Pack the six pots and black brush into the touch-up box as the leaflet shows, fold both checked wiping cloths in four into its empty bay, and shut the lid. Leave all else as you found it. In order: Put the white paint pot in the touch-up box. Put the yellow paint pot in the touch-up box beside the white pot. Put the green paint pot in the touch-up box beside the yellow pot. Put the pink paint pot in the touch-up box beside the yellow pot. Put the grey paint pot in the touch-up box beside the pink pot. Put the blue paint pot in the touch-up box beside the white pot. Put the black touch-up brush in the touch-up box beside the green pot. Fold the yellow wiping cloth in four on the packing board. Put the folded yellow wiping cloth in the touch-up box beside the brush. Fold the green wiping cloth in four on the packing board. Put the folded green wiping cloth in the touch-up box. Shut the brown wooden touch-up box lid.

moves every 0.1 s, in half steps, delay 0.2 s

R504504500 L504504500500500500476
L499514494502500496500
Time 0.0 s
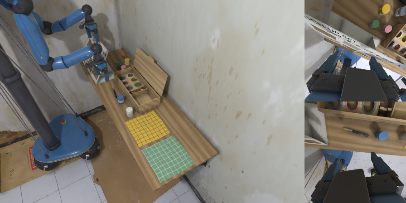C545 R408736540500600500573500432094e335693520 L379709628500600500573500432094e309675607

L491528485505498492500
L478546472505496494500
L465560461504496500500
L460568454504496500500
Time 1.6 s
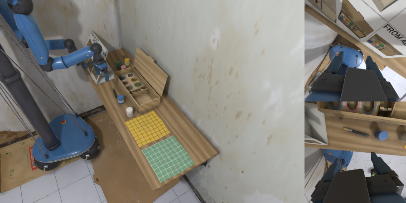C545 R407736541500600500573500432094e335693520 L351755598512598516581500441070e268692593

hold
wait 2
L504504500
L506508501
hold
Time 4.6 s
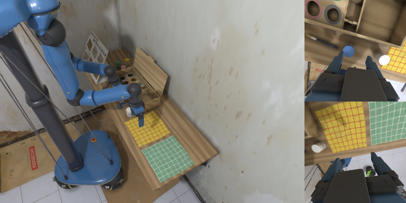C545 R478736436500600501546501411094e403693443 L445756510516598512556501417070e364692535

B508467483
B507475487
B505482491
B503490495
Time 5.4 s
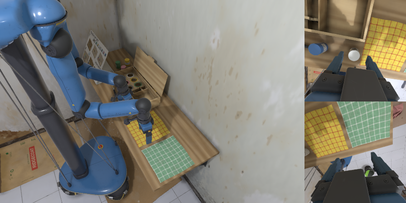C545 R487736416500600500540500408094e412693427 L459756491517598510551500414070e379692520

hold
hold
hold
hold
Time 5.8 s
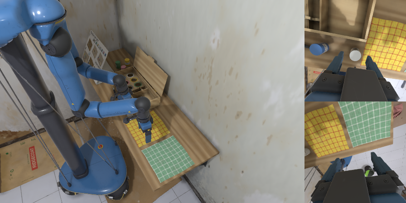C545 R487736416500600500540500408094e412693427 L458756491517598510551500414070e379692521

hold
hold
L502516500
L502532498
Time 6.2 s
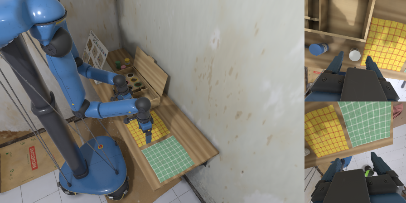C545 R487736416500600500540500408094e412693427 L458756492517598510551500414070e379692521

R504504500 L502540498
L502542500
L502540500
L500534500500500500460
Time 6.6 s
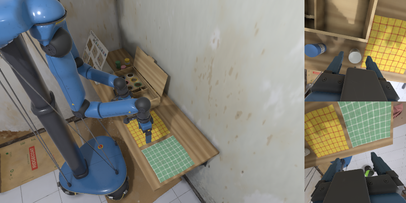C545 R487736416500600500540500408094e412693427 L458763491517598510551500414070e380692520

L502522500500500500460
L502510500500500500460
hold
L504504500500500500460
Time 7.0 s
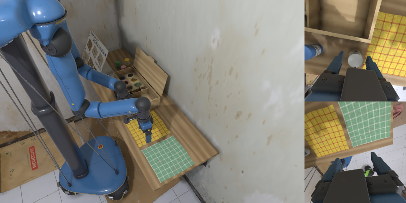C545 R487736416500600500540500408094e412693427 L458767491517598510551500414058e381692520

L504504500500500500460
L502504500498500500490
L502504500500500500490
L502504500500500500490
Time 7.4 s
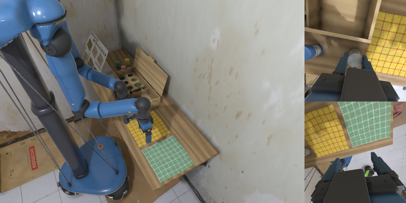C545 R487736416500600500540500408094e412693427 L458767491517598510551500414044e381692520

hold
hold
L504480500
L504452500
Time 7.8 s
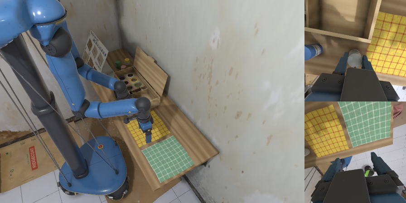C545 R487736416500600500540500408094e412693427 L458767491517598510551500414044e381692520

L502426502
L501412508
L501420532
L499440562
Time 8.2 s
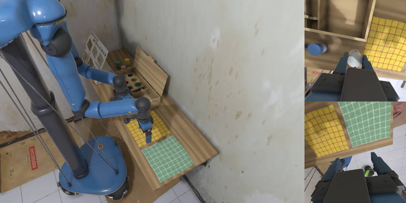C545 R487736416500600500540500408094e412693427 L458751492518598510551499414044e378693521

L496468588
L495492602
L495504606
L495506606
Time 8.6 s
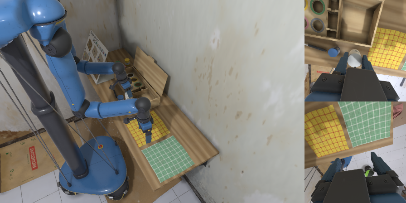C545 R487736416500600500540500408094e412693427 L457742510517598509551499414044e372693525

L497504606
L497504606
L497504606
L497504608
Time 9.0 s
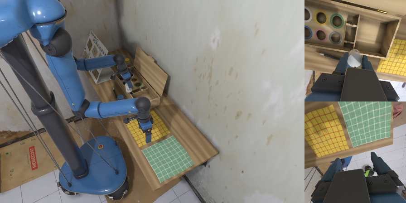C545 R487736416500600500540500408094e412693427 L455743533517598509551499414044e369693525

L497504608
L495504606
L495504608
L497504608
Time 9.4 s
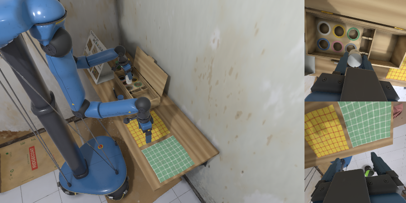C545 R487736416500600500540500408094e412693427 L453743557517598509551499414044e371693526

L497504608
L497504606
L497508604
L497514598
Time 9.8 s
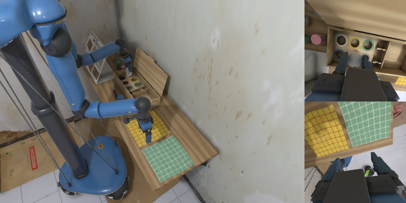C545 R487736416500600500540500408094e412693427 L451743580517598509551499414044e378692531

L498536568
L501556534
L503562512
L504554504
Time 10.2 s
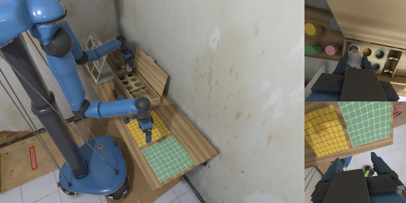C545 R487736416500600500540500408094e412693427 L450750595517598509551499414044e383691538

L504532500
hold
hold
L502504502
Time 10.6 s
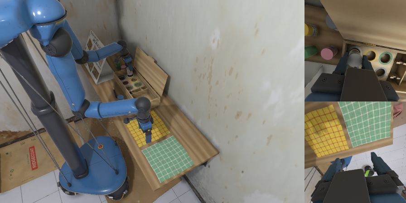C545 R487736416500600500540500408094e412693427 L450756595517598510551500414044e384691538

hold
hold
L504504502
L504506504
hold
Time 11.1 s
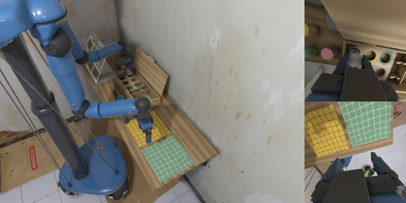C545 R487736416500600500540500408094e412693427 L450756595517598510551500414044e384691538

hold
hold
L504514498
L505524494500502500500
L504528496
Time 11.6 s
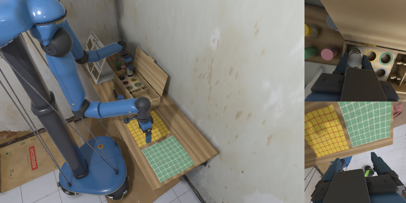C545 R487736416500600500540500408094e412693427 L450757596517598510551500414044e384691539

L504528500
L504530502
L502532502
L502522502
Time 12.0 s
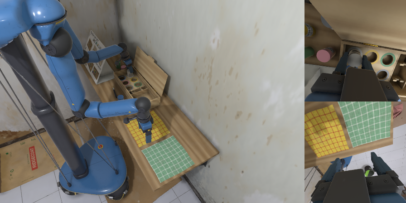C545 R487736416500600500540500408094e412693427 L451762595517598510550500413044e385691539

hold
hold
L502506500500500500510
L502506500500500500506
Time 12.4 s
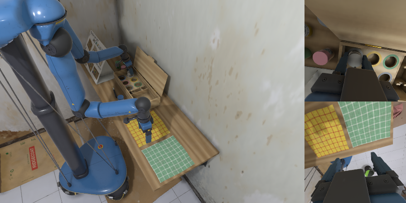C545 R487736416500600500540500408094e412693427 L451765595517598510550500413044e385691539

hold
hold
hold
hold
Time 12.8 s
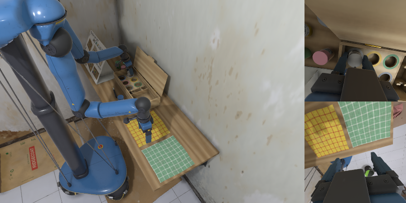C545 R487736416500600500540500408094e412693427 L451765595518598510550500413054e385691539

L504500502
L504482500
L504464502
L497450516
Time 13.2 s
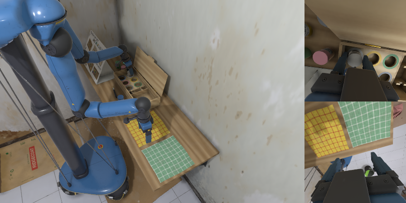C545 R487736416500600500540500408094e412693427 L451763595518598510550500413050e385691539

L491446533
L483468559
L477494582500500502521
L478506594
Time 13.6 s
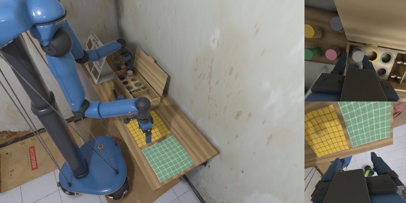C545 R487736416500600500540500408094e412693427 L448752602518598510550500413050e385690541

L483506599
L487504597
L488504595
L488504593
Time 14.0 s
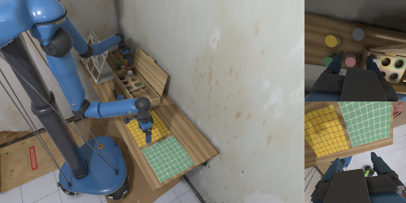C545 R487736416500600500540500408094e412693427 L443753623517598510550500413071e390686554

L490504587
L494514568
L498522542
L500518520500498500500
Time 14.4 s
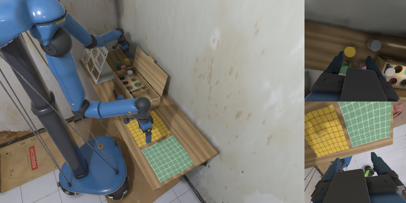C545 R487736416500600500540500408094e412693427 L440754641517598510550500413071e395677570

hold
L504504504
hold
L504508504
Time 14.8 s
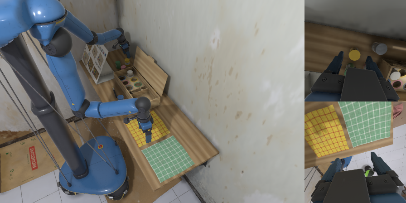C545 R487736416500600500540500408094e412693427 L440755643517598510550500414071e395676572

L506522505
L506538505
L506548505
L505550507
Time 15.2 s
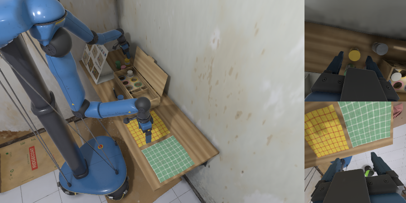C545 R487736416500600500540500408094e412693427 L440759643517598510550500414071e396674573

L507548507502500500500
L507542509502500500460
L505530508500500500460
L505518508500500500460
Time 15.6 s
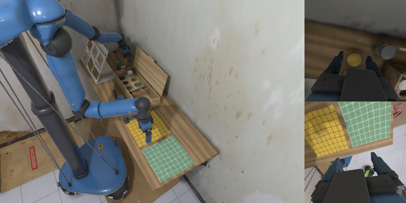C545 R487736416500600500540500408094e412693427 L440767643517598511550500414071e400669579

L507514509500500500460
L507512509500500500460
L507512509500500500490
L507512509500500500490
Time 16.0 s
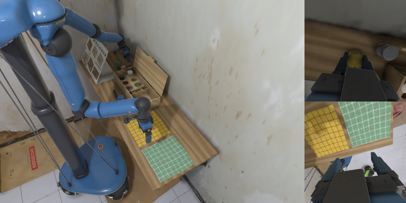C545 R487736416500600500540500408094e412693427 L440768643518598511550500414044e400668580

L507512509500500500490
hold
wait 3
L505488508
L505458507498500502500
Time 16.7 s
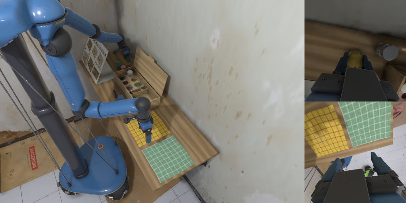C545 R487736416500600500540500408094e412693427 L440768643518598511550500414044e400668580

L504428502
L502412496
L506420472
L513438445
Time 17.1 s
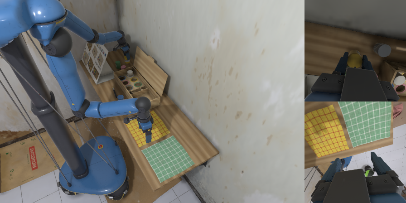C545 R487736416500600500540500408094e412693427 L440755643517598510550500414044e395677570

L517468421
L520492405
L523504400
L525504400
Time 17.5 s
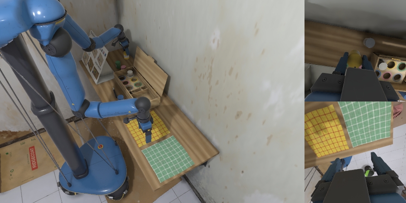C545 R487736416500600500540500408094e412693427 L442743628517598510550500414044e390685555

L529504400
L535506403
L540506407
L544506410
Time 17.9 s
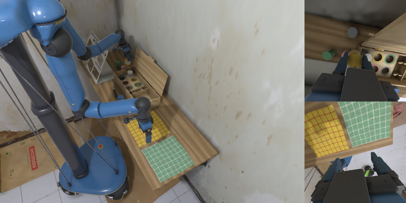C545 R487736416500600500540500408094e412693427 L448743606517598510550501414044e386690542

L548508412
L545516420
L531536448
L516558477
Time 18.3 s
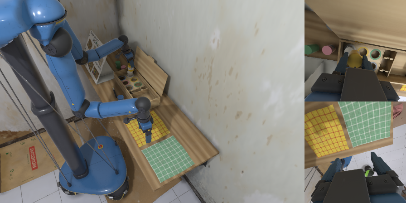C545 R487736416500600500540500408094e412693427 L457744585517598510550501414044e384691535

L507562493
L504552500
L502532502
hold
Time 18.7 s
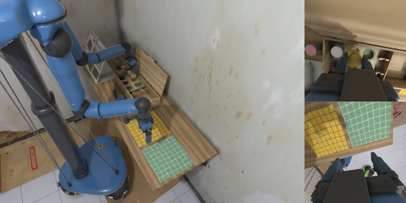C545 R487736416500600500540500408094e412693427 L460755580517598510550500414044e385691535

hold
hold
L504516500
L504526500
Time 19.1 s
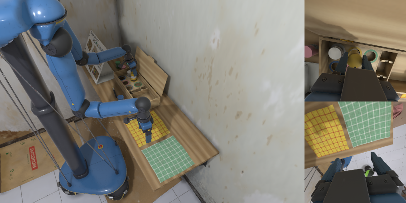C545 R487736416500600500540500408094e412693427 L460757580517598510550500414044e385691535

L504528500
L504528502
L504530502
L504530502
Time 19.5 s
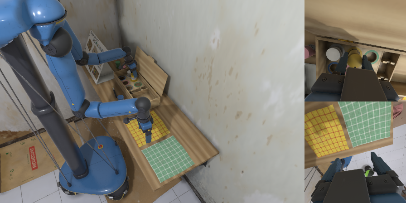C545 R487736416500600500540500408094e412693427 L460762580517598510550500414044e386691535

L504520500
L502510500
hold
hold
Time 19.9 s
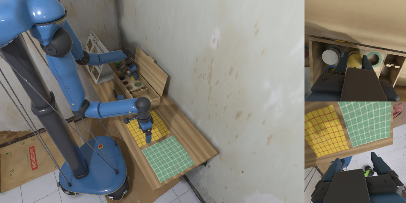C545 R487736416500600500540500408094e412693427 L460766580517598510550500414044e386691536

L502506502500500500510
L502506502500500500508
hold
hold
L504500500
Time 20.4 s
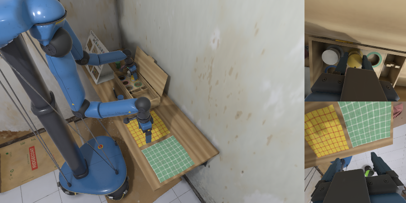C545 R487736416500600500540500408094e412693427 L460766580517598510550500414049e386691536

L504480500
L502458504500500502500
L489446515495498510500
L473446532489494515500
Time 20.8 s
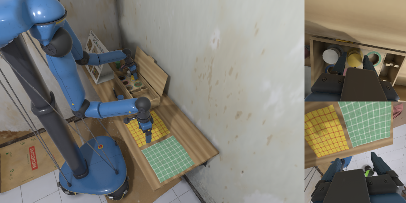C545 R487736416500600500540500408094e412693427 L460762580517598510550500414052e385691535

L457470554486494519500
L443494573488494519519
L437504583488494519500
L435506583488496519500
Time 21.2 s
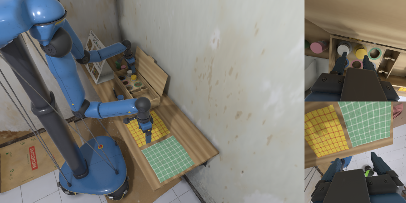C545 R487736416500600500540500408094e412693427 L452753589506600503553499415052e389690541

L437506583490496517500
L440504583493496513500
L440504585495496512500
L440504585495498510500
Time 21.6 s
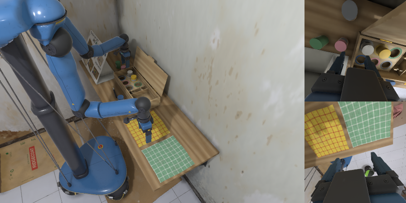C545 R487736416500600500540500408094e412693427 L437753607494600495557499418071e392686553

L442504583495498508500
L447506580495498508500
L461514561497498508500
L478522540
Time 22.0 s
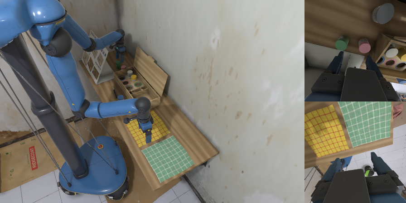C545 R487736416500600500540500408094e412693427 L423753625487599490558499419071e393679567

L492518519
hold
hold
hold
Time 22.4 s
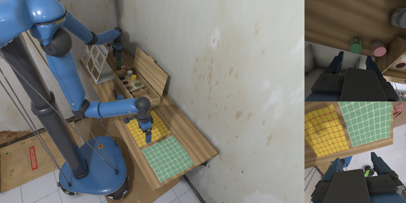C545 R487736416500600500540500408094e412693427 L418755632485598489559500419071e394676572

L504522504
L503538506
L505546507
L505550507
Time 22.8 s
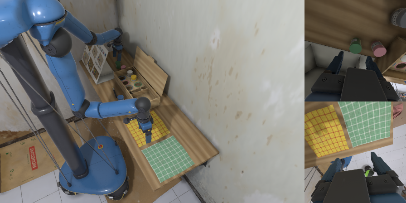C545 R487736416500600500540500408094e412693427 L418758631485598489559500419071e395675573

L505548507
L505542508500500500460
L507528509500500500460
L507518509502500500460
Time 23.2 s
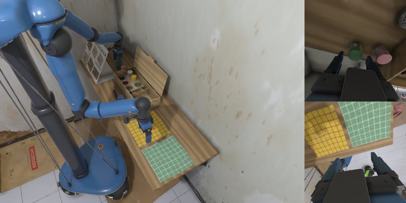C545 R487736416500600500540500408094e412693427 L418766631485598489559500419071e398670579

hold
L505512508500500500500
L505510508
hold
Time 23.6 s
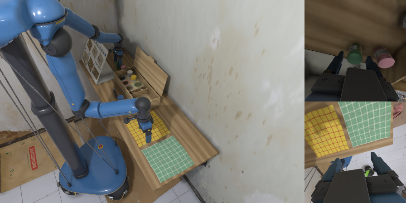C545 R487736416500600500540500408094e412693427 L418768632485598490559501419071e398669580

hold
L507510509500500500460
L507510509500500500460
L505510508500500500490
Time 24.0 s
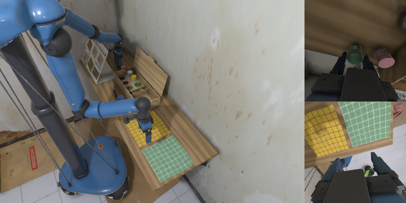C545 R487736416500600500540500408094e412693427 L418768632485598490559501419044e398669580

L505510508500500500490
L505510508500500500490
L505506508
L505488507498500502500
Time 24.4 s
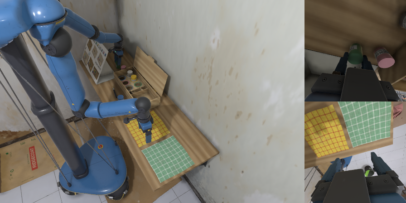C545 R487736416500600500540500408094e412693427 L418768632485598490559501419044e398669579

L504462504
L504434502
L504418496
L516420481500502500500
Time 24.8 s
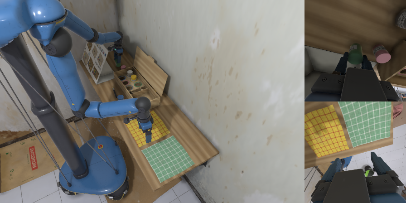C545 R487736416500600500540500408094e412693427 L418759632485598489559500419044e395675573

L531434463
L547464442498502502500
L557490427
L561502421
